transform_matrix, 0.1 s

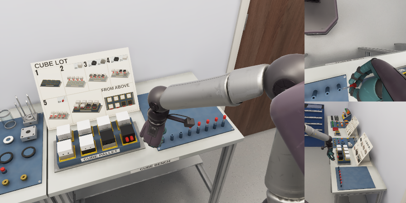R 475 171 915, 57 -37 -73, -46 60 -66, 3, tips 14 38 124, 24 55 125, 6 57 125, -10 43 56, -22 42 51. Base. Camera -90 369 1602, 72 -22 -65, -31 -95 -2
matrix: -0.682 -0.458 0.570 0.475 -0.711 0.599 -0.369 0.171 -0.173 -0.657 -0.734 0.915; gripper: 0.003; thumb: 0.014 0.038 0.124; index: 0.024 0.055 0.125; middle: 0.006 0.057 0.125; ring: -0.010 0.043 0.056; little: -0.022 0.042 0.051
base: 0.000 0.000 0.000

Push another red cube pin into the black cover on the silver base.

matrix: -0.523 -0.413 0.745 0.461 -0.829 0.450 -0.333 0.213 -0.198 -0.792 -0.578 0.910; gripper: 0.000; thumb: 0.016 0.049 0.120; index: 0.022 0.048 0.122; middle: 0.006 0.051 0.122; ring: -0.011 0.043 0.056
